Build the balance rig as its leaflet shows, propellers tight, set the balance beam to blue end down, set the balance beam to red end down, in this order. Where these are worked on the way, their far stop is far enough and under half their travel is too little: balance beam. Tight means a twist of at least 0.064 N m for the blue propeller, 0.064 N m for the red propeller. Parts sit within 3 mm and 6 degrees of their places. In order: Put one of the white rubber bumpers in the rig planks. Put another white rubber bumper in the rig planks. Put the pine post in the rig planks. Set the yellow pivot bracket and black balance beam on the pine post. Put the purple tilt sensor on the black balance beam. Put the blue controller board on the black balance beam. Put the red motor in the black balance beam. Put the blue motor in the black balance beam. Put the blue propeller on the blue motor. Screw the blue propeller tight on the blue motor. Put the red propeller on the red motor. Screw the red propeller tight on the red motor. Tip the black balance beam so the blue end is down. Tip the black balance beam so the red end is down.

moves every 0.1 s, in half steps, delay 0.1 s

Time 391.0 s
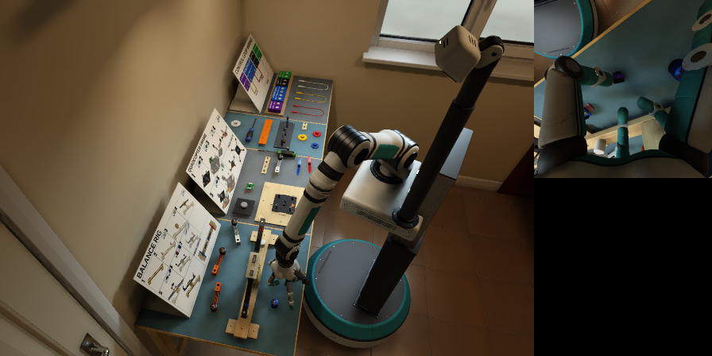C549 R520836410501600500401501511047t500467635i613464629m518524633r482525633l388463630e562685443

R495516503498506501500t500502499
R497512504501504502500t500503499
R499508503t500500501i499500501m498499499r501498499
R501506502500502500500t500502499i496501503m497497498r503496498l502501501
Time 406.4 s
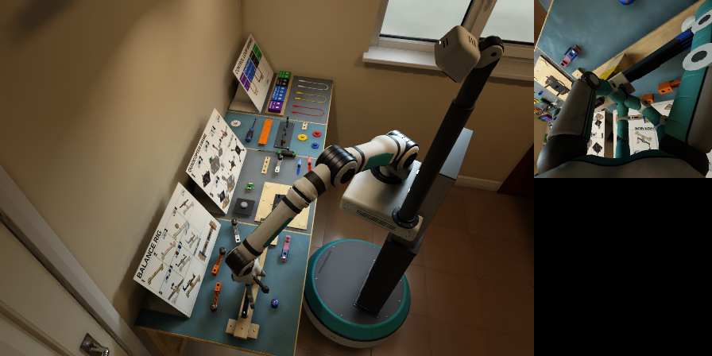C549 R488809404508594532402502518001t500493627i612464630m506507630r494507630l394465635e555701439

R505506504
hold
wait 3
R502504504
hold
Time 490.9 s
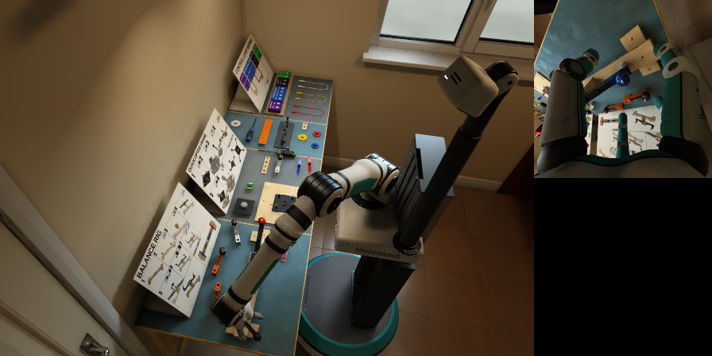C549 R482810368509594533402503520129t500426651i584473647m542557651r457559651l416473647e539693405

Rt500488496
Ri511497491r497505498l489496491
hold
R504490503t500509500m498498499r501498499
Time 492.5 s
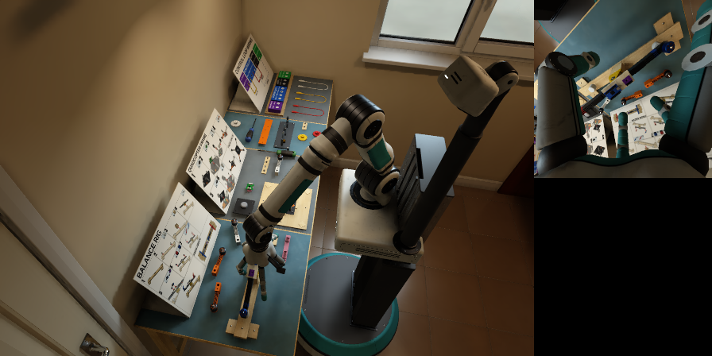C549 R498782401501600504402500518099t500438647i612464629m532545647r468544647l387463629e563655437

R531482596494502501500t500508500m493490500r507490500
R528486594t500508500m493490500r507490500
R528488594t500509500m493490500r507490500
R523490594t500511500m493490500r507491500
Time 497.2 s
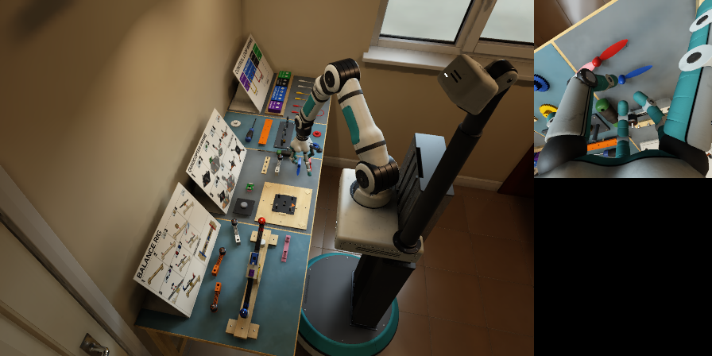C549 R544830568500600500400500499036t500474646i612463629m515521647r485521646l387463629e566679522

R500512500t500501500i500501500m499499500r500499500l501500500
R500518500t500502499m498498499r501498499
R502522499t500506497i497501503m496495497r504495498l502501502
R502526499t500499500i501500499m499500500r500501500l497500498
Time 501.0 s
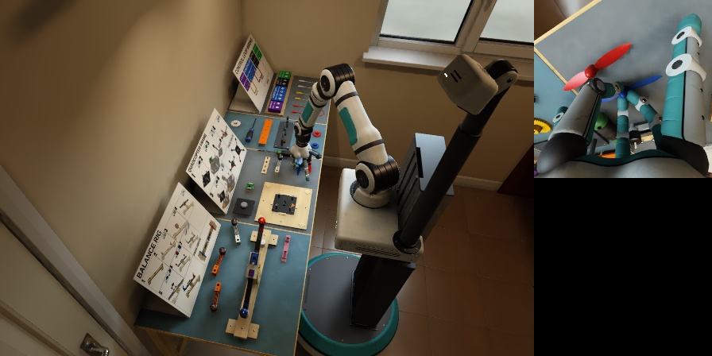C549 R545841569500600500400500499010t500488646i600468640m508511646r492511646l400467639e564687527

Rl507502504
Rl507502504
hold
hold
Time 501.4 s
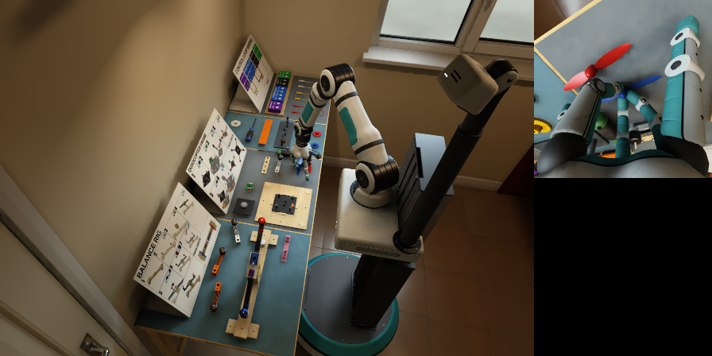C549 R545841569500600500400500499010t500488646i599468641m508511646r492511646l407470643e564687527

hold
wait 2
R502492499
R502486499
R501480497
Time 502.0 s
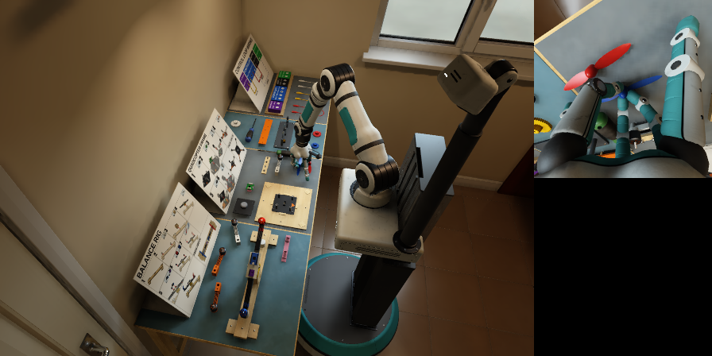C549 R545840569500600500400500499010t500488646i599468641m508511646r492511646l410471645e564687527

R498474496
R497452495
R498430492
R495416485500498500500
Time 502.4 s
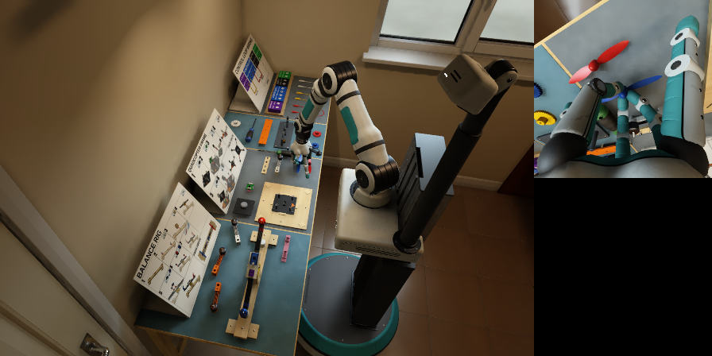C549 R544834568500600500400500499010t500488646i599468641m508511646r492511646l410471645e566682524

R490412480500494500500
R490416476500482500500
R488426472500468500500
R485428465499464498500
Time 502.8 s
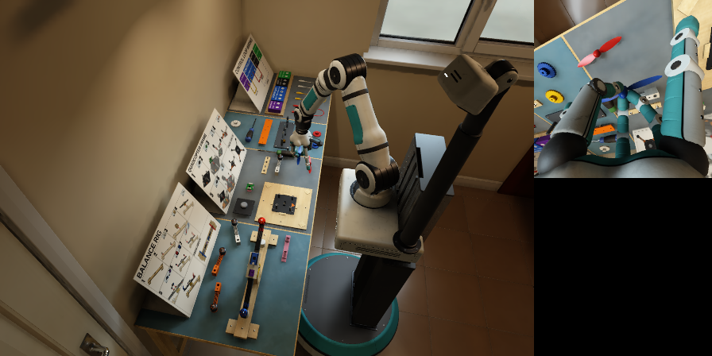C549 R542815565500600501400500492010t500488646i599468641m508511646r492511646l410471645e569669513

R480428461499464498500
R478428448498466501500
R478434435498468501500
R479442428500468500500
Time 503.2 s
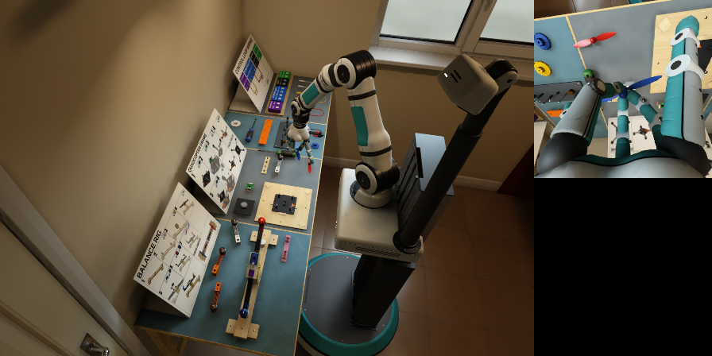C549 R538800556500600501406500465010t500488646i599468641m508511646r492511646l410471645e572659500

R478448426500470500500
R481456427497468499500
R481462427497464499500
R478464426498464501500
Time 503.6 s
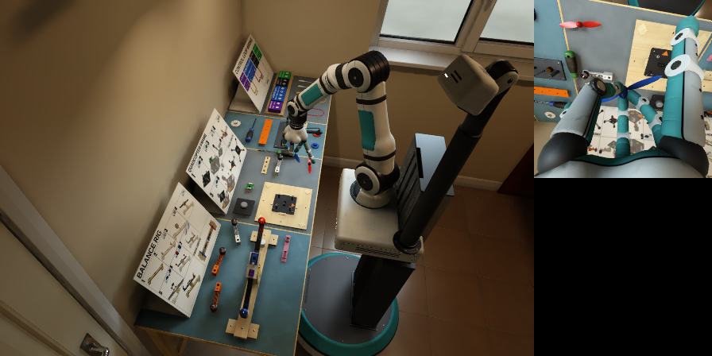C549 R533788539500600501418501443010t500488646i599468641m508511646r492511646l410471645e576651485

R474464423498466501500
R473466420498466501500
R473466417498466501500
R476470413498466501500
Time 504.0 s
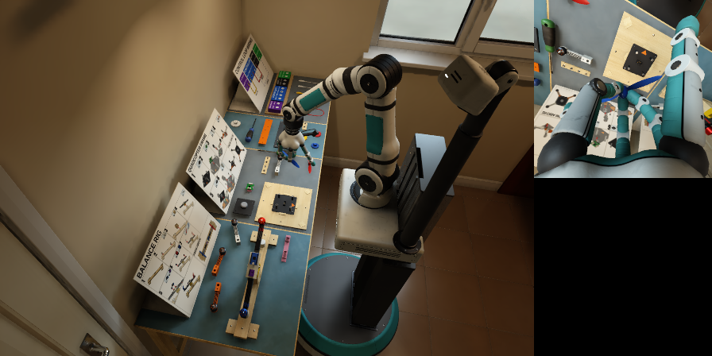C549 R527780522500600501436501423010t500488646i599468641m508511646r492511646l410471645e582647473

R480476412498468501500
R480478412498468501500
R477480411497468499500
R474482410497468499500
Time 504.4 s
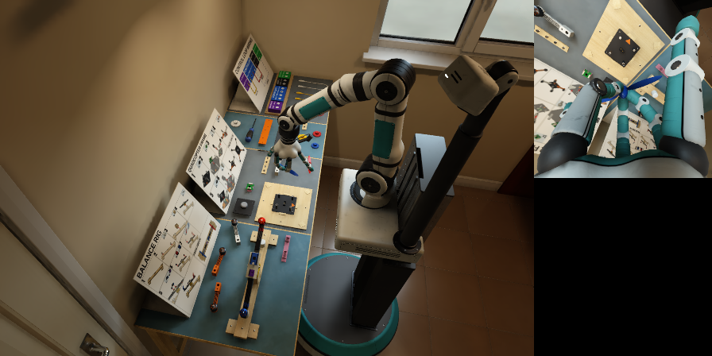C549 R522775503500600501458501409010t500488646i599468641m508511646r492511646l410471645e589645464

R474486410498468501500
R477488415498468501500
R479490423498466501500
R478492430498466501500
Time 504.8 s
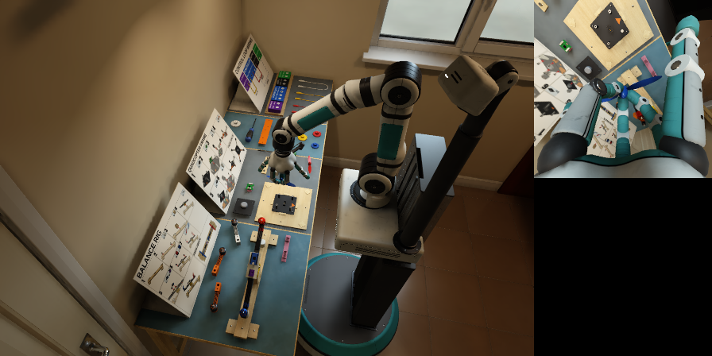C549 R516772483500600501481501402010t500488646i599468641m508511646r492511646l410471645e592645460

R480494434498464501500
R483498435498464501500
R485502440497468499500
R493502463497480499500
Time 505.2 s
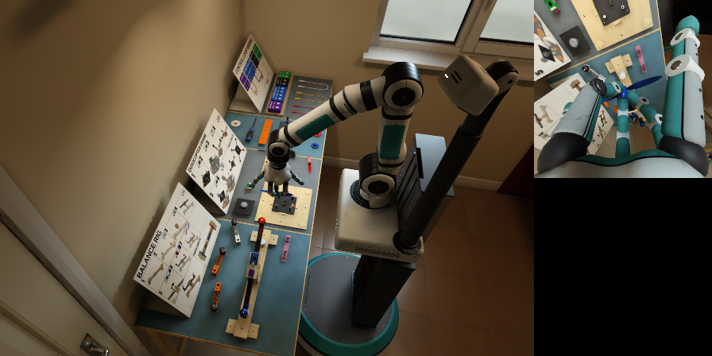C549 R512770467500600501509501400010t500488646i599468641m508511646r492511646l410471645e592645459

hold
R501498502
R502498504498500501500
hold
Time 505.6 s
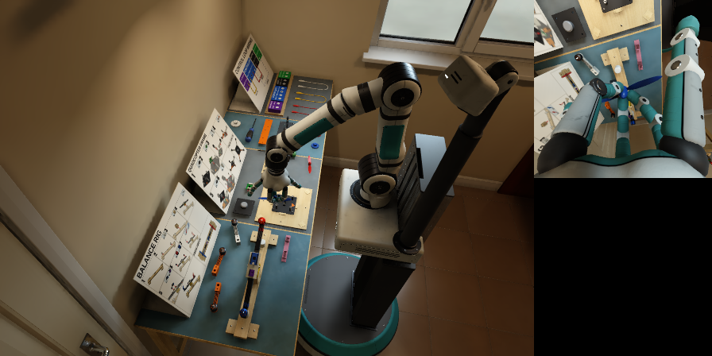C549 R511771462500600500518500402010t500488646i599468641m508511646r492511646l410471645e591645459

hold
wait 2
R502500504
R501500506
hold
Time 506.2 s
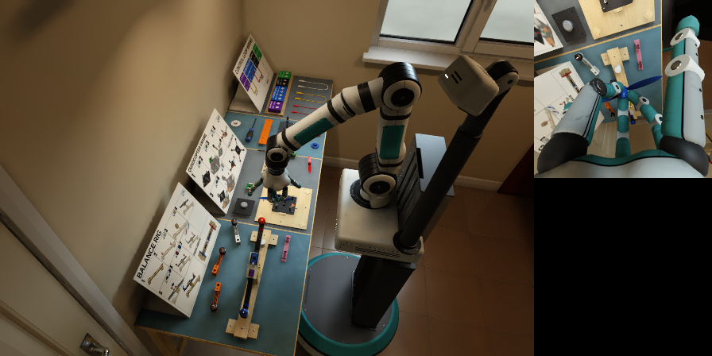C549 R511771462500600500518500402010t500488646i599468641m508511646r492511646l410471645e591645459

hold
hold
R498498470500484500500
R491498439500470500500
R486500429500464500500
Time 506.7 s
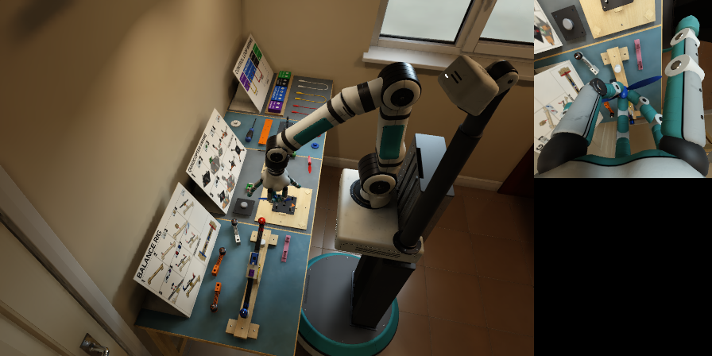C549 R510771460500600500523500403010t500488646i599468641m508511646r492511646l410471645e590645459

R484500429500464500500
R485500431498464501500
R487500435498464501500
R486502437498464501500
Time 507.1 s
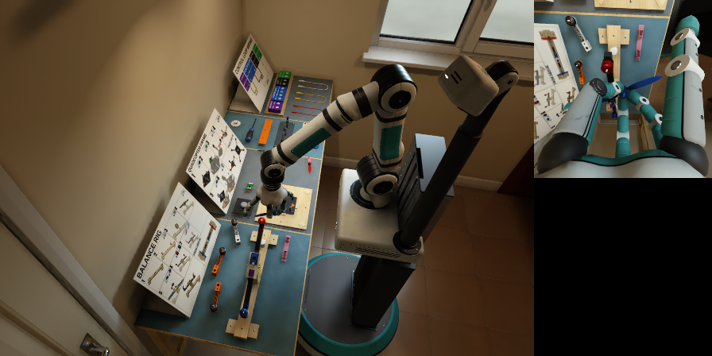C549 R507771444500600501548501412010t500488646i599468641m508511646r492511646l410471645e586646457

R486502437498464501500
R488506437498464501500
R489508438498464501500
R486508442500464500500
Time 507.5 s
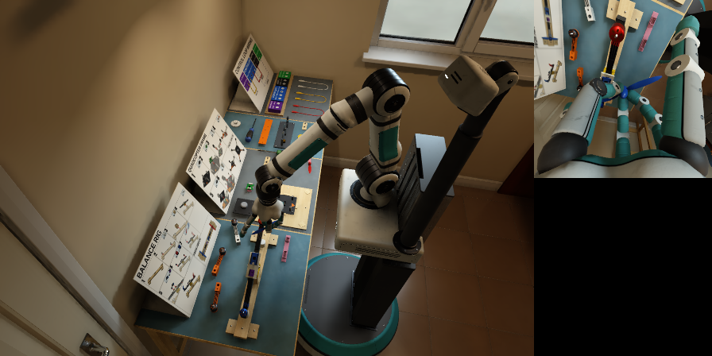C549 R503772429500600501571501429010t500488646i599468641m508511646r492511646l410471645e580647454

R483506444500464500500
R483506444497464499500
R487508444497464499500
R486512437502464499500
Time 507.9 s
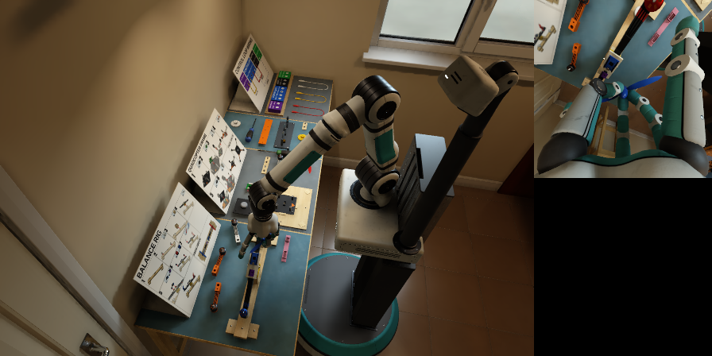C549 R499774416500600501588500452010t500488646i599468641m508511646r492511646l410471645e573649449

R482516430507466496500
R480520425510468493500
R479524423510468493500
R478528426512468492500
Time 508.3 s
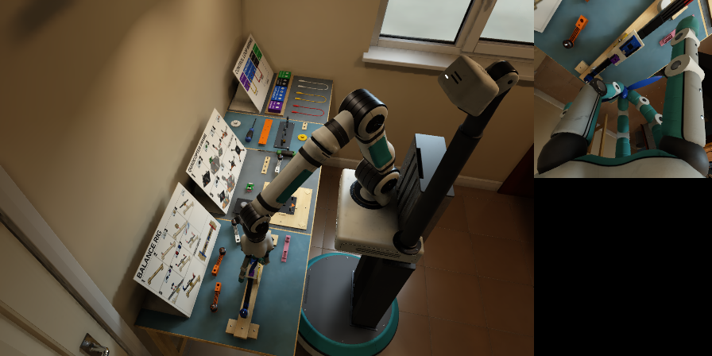C549 R495778401503600506597498477010t500488646i599468641m508511646r492511646l410471645e563654439

R479530432512468492500
R480532438512466492500
R480532443512466492500
R483530448510468493500
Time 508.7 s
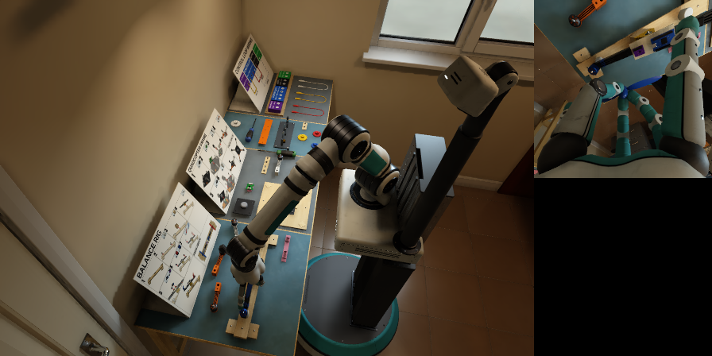C549 R490785385507598517600493502010t500488646i599468641m508511646r492511646l410471645e552665425

R487528453510468493500
R489526461512468494500
R490528467512470494500
R487536466508476494500
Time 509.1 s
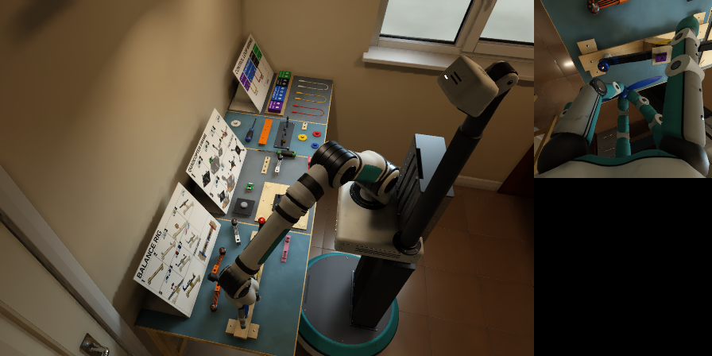C549 R486792375508596528596485525010t500488646i599468641m507511646r492511646l410471645e546676414

R485548465504482495500
R489558474
R494558488m494489493r508488492l501500500
R499546498
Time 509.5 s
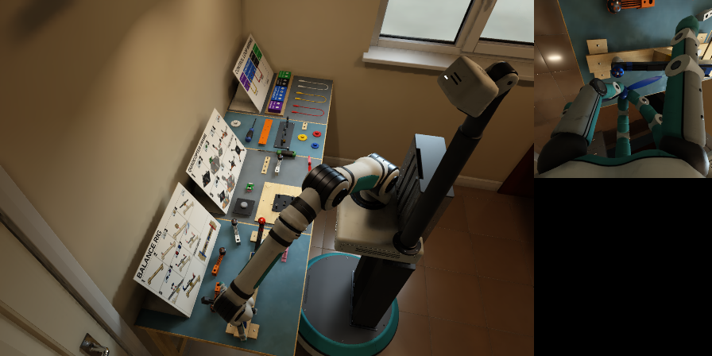C549 R483802367507594534591480537010t500488646i599468641m507511646r492511646l410471645e541689406

R503532505
R505516504
hold
hold
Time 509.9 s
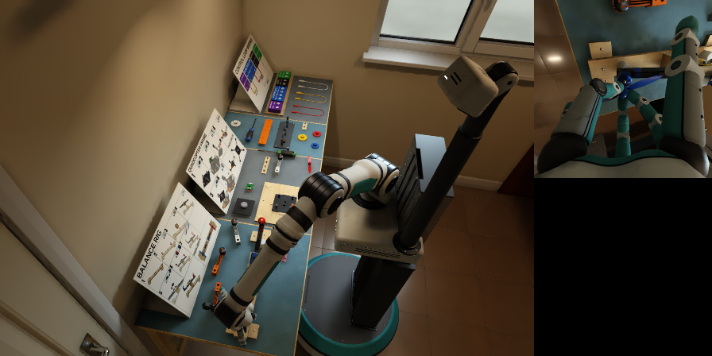C549 R482811367507594533591480537010t500488646i599468641m508511646r492511646l411471645e539693405

hold
hold
hold
R504496503
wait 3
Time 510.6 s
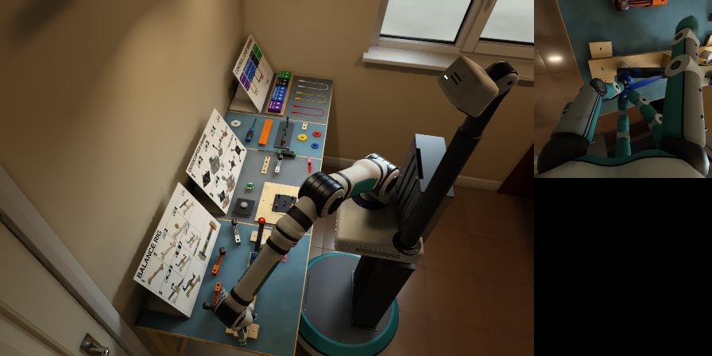C549 R483810367507594533591480537010t500488646i599468641m508511646r492511646l411471645e540693405

R502500504
R503502505
R502504508
R503504510
R504504507502500499500
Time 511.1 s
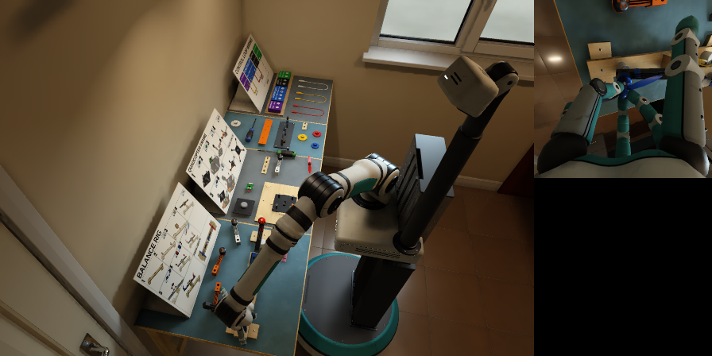C549 R482811368507594533591480537010t500488646i599468641m508511646r492511646l411471645e539693405

R505502504
R503504505
R501504506
hold
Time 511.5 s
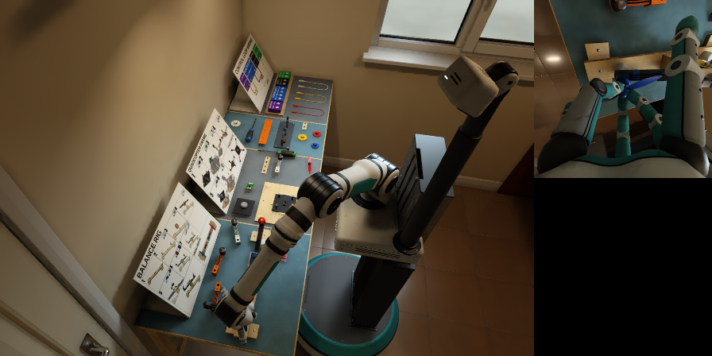C549 R483813369507594534591480537010t500488646i599468641m508511646r492511646l411471645e539694405

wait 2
R503500501
R501502502
R502502504
hold
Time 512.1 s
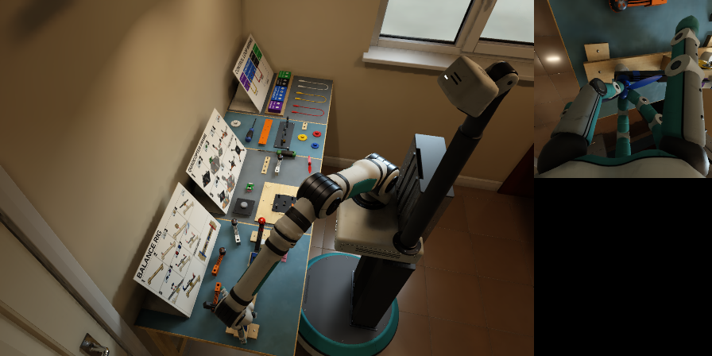C549 R483814369507594534591480537010t500488646i599468641m508511646r492511646l411471645e539694405

R504500503
R503502501
R502502504
R502500504
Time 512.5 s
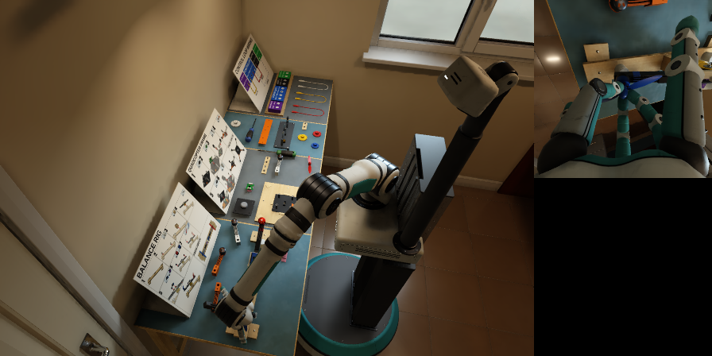C549 R483814370507594534591480537010t500488646i599468641m508511646r492511646l411471645e538695405

R502500504
hold
hold
hold
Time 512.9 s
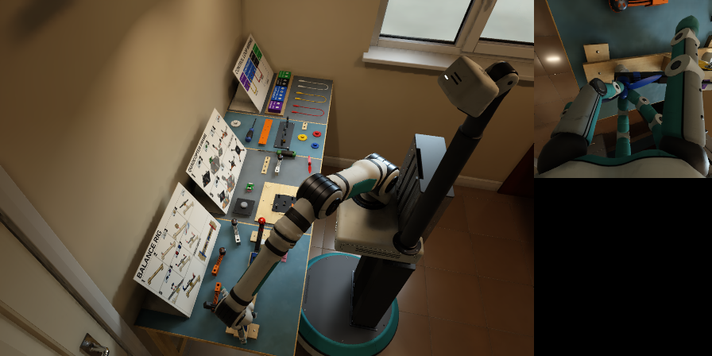C549 R483815370507594534591480537010t500488646i599468641m508511646r492511646l411471645e538695405

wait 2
R502502504
hold
R502502504
hold
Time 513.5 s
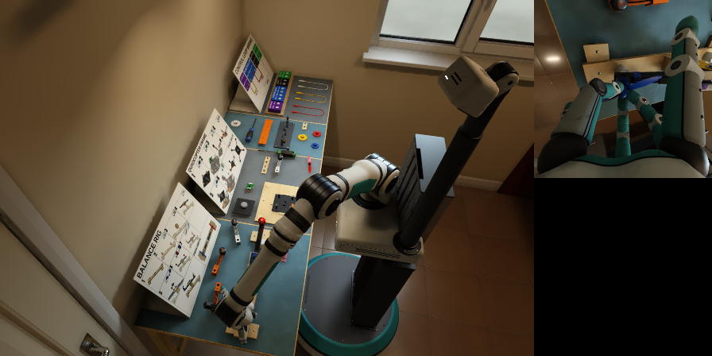C549 R483815370507594534591479537010t500488646i599468641m508511646r492511646l411471645e538695405

hold
R501500502500510504500
R501502502501524511500
R502500504503536514500
R502500504503546519500t501514492m492490494r507487492
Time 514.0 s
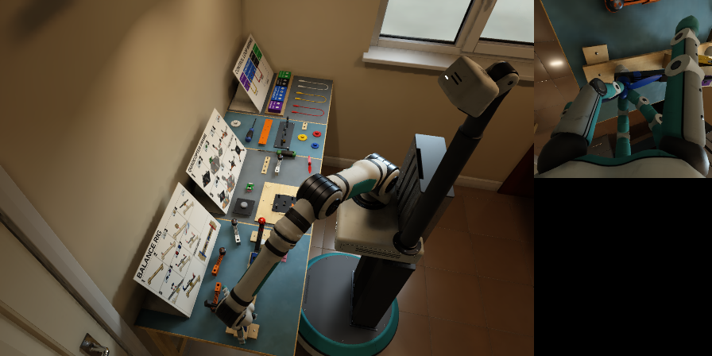C549 R483815370507594534594483529010t500488646i599468641m508510646r492511646l411471645e538695405

R501502502503552519500
R502502504503554519500
R502502504504554521500
R502502504504552521500
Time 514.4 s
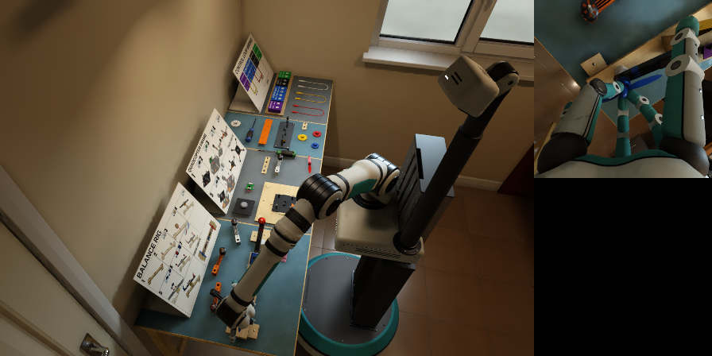C549 R483815370507594534600496492010t500488646i599468641m508510646r492511646l411471645e538695405

R502502504504552521500
R500502504504554521500
R500502504503554519500
R499502503503552519500
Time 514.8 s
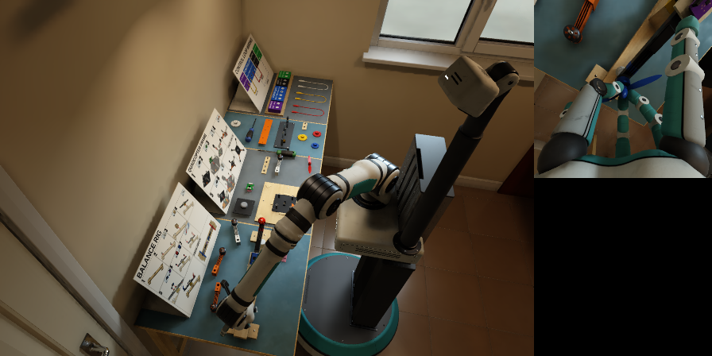C549 R483815370507594534588511453010t500488647i599468641m508510646r492511646l411471645e538695405

R499502503504552521500
R500502504504552521500
R500502504504542516500
R500502504502530513500
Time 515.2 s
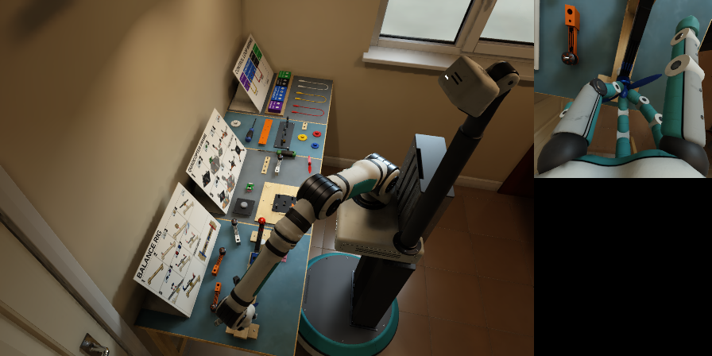C549 R483815370507594534561523424010t500488647i599468641m508510646r493511646l411471645e538695405

R500502504501516506500
hold
hold
R500504504501512506500
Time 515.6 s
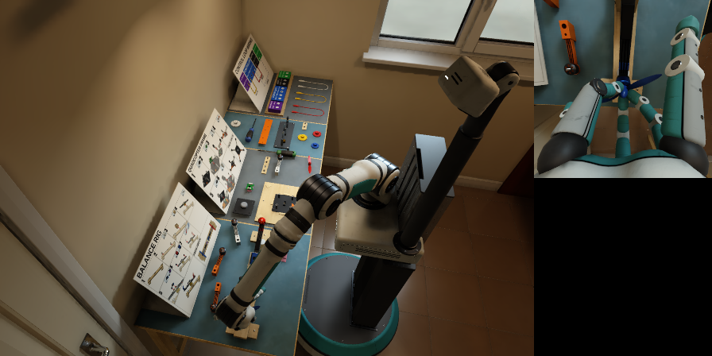C549 R483815370507594534548527417010t500488647i599468641m508510646r493511646l411471645e538695405

R502504504502528513500
R502504504504544516500
R500504504504556521500
R500504504505560522500
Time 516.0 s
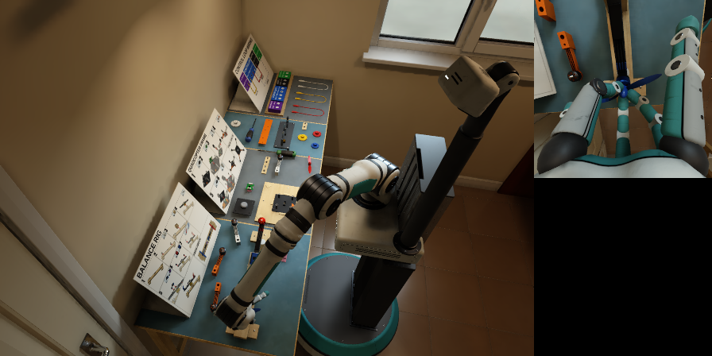C549 R483815370507594534529531409009t500488647i599468641m508510646r493511646l411471645e538695405

R501504506506560524500t501514491m491492493r505487492
R500504504506562524500
R500504504505562522500
R500502504505562522500
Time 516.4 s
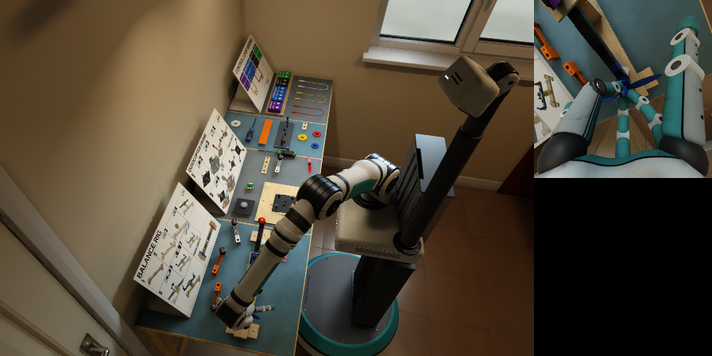C549 R483815370507594534480535409009t500488647i599468641m508510646r492510646l411471645e538695404

R500502504506562524500
R500502504506562524500
R500504504505560522500
R500502504505560522500
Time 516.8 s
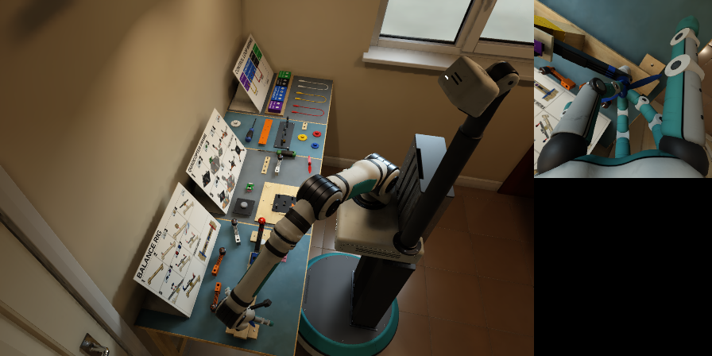C549 R483815370507594535435531430009t500487646i599468641m508510646r492510646l411471645e538696404

R500502504506562524500t501515491m492493495r506489493
R501502506506562524500
R501502506505560522500
R501502506503548519500
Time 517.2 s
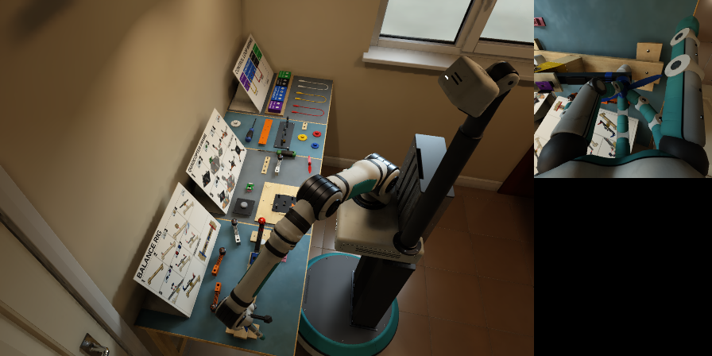C549 R483815370507594535407519468009t500487647i599468641m508510646r492510646l411471645e538696404

R500502504502534513500
R500502504501520506500
hold
hold
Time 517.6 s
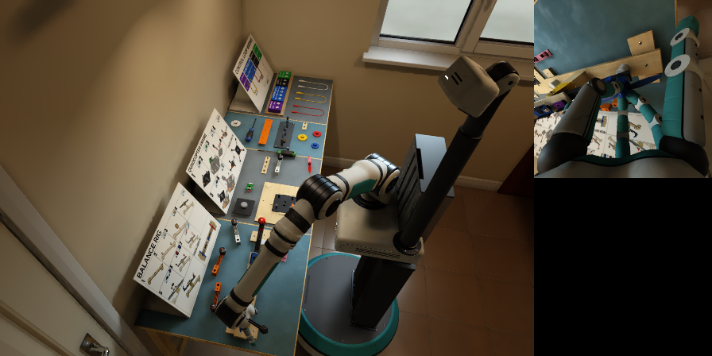C549 R483815370507594534401510495009t500487647i599468641m507510646r492510646l411471645e538695405

R503502505503514505500
R503502505504528512500
R503502505504544516500
R502502504504556521500
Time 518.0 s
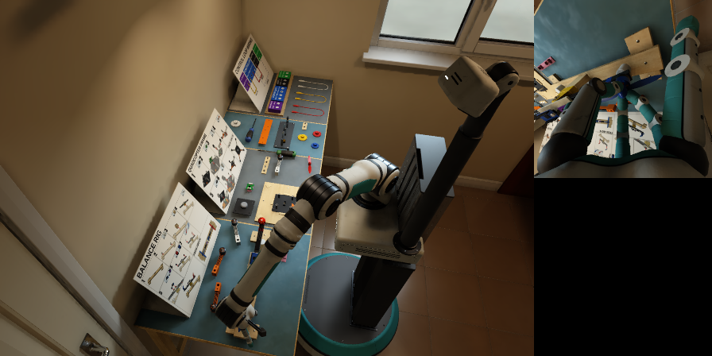C549 R483815370507594534400505506009t500487647i599468641m507510646r492510646l411471645e538695405

R502502504505562522500t501516491m493493495
R502502504505562522500
R502502504505562522500
R502502504505564522500
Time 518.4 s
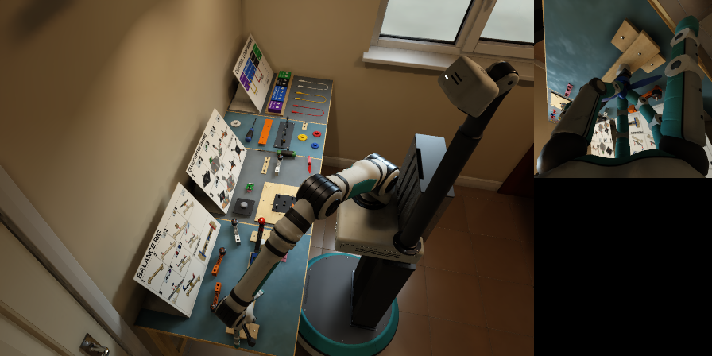C549 R483816370507594534413489548009t500487647i599468641m507510646r492510646l411471645e538695405

R502502504505564522500
R502502504506562524500
R502502504506562524500t501515490m495492495r507488492
R502502504505562522500
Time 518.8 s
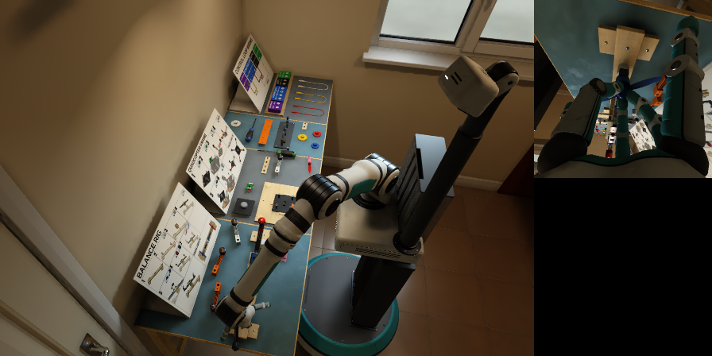C549 R483816370507594534448474581009t500488647i599468641m506511646r491510646l411471645e538695405

R503502505505564522500
R503502505505564522500
R502502504505562522500
R502502504505560522500
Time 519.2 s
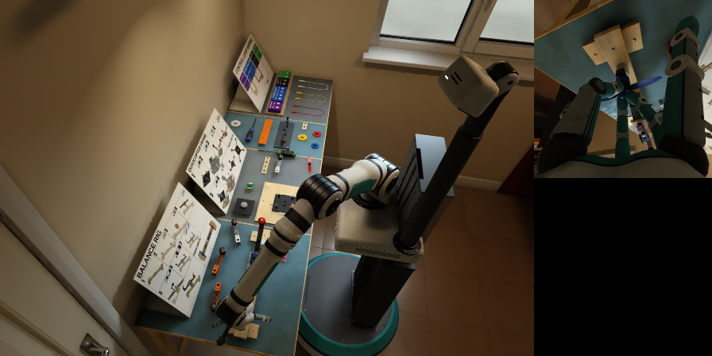C549 R483816370507594534496466594009t500487646i599468641m507510646r492510646l411471645e538695405

R502502504503550519500
R502502504502536513500
R502500504501520506500t501515491m496491495
hold
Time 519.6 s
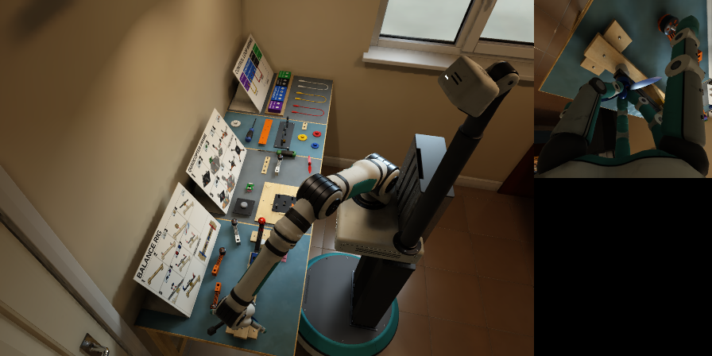C549 R483816370507594534535466587009t500488646i599468641m506510646r491510646l411471645e538695405

hold
R502502504
R501504502
R502504504
R502506504
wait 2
R502504504m497491496r508488492
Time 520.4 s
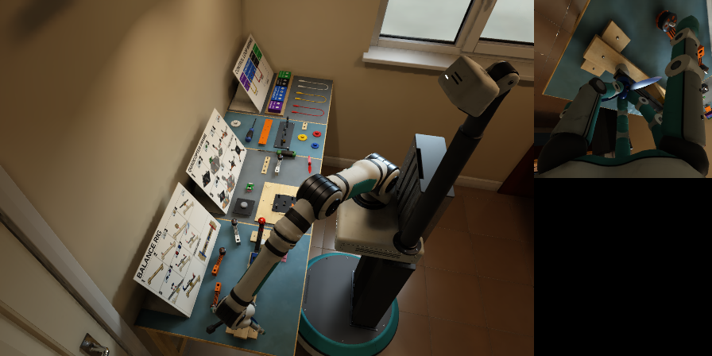C549 R483816370507594534537466586009t500488646i599468641m507510646r492510646l411471645e538695405

R502502504
R501500502
hold
R501500502
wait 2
Rt500508496i501500500m499495498r504494496
Rt500499500m500499500r500499500
Rm500501500r500501500
Rm501501500r500501500
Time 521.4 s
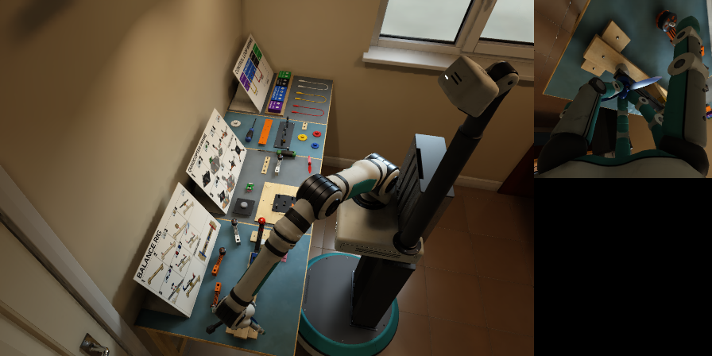C549 R483815370508594534537466586011t500486647i599468641m507511646r491511647l411471645e538695405

Rt500500499i499500501m501501500r500501500
Rt500499499i500500501m501501500r499501499
Rt500495500i500499500m504504500r497503499l498500499
Rt500491500i507498495m508508500r495507499l488496493
Rt500489501i506498496m511512501r494510500l484495491
